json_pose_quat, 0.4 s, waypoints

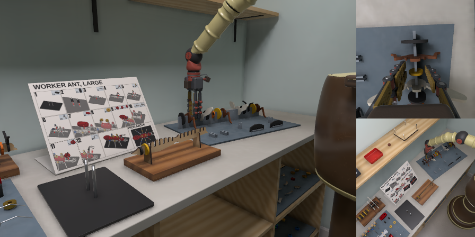R 696 317 76, 0 0 -100, 99 17 0, 46. Base. Camera -431 849 338, 90 -36 -23, -37 -93 0
{"arm": {"position": [0.696, 0.317, 0.076], "rotation": [0.000, 0.643, 0.765, -0.001], "gripper": 0.046}, "base": [0.000, 0.000, 0.000]}

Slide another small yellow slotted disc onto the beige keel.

{"arm": {"position": [0.696, 0.318, 0.067]}}
